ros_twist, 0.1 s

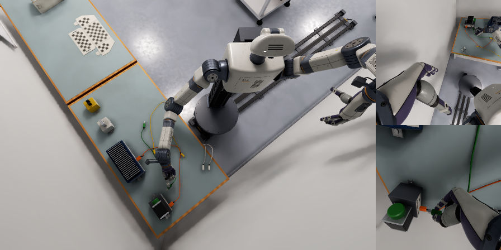R 668 -489 89, 98 15 -13, -14 8 -99, 3, tips 12 32 125, 16 56 127, 7 44 66, -10 42 58, -21 41 53. L 385 154 721, -48 -8 -87, -87 16 46, 96, tips 15 12 123, 21 -106 124, 4 -106 125, -13 -107 122, -28 -104 102. Base. Camera 619 -434 1450, -24 6 -97, 6 100 5

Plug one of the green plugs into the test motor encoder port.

right_twist: {linear: {x: 0.000, y: 0.000, z: 0.000}, angular: {x: 0.00, y: 0.00, z: 0.00}}
right_gripper: {position: 0.000}
right_thumb: {thumb_x: 0.000, thumb_y: 0.000, thumb_z: 0.000}
right_index: {index_x: 0.000, index_y: 0.000, index_z: 0.000}
right_middle: {middle_x: 0.000, middle_y: 0.000, middle_z: 0.000}
right_ring: {ring_x: 0.000, ring_y: 0.000, ring_z: 0.000}
right_little: {little_x: 0.000, little_y: 0.000, little_z: 0.000}
left_twist: {linear: {x: 0.000, y: 0.000, z: 0.000}, angular: {x: 0.00, y: 0.00, z: 0.00}}
left_gripper: {position: 0.096}
left_thumb: {thumb_x: 0.000, thumb_y: 0.000, thumb_z: 0.000}
left_index: {index_x: 0.000, index_y: 0.000, index_z: 0.000}
left_middle: {middle_x: 0.000, middle_y: 0.000, middle_z: 0.000}
left_ring: {ring_x: 0.000, ring_y: 0.000, ring_z: 0.000}
left_little: {little_x: 0.000, little_y: 0.000, little_z: 0.000}
cmd_vel: {linear: {x: 0.000, y: 0.000}, angular: {z: 0.00}}
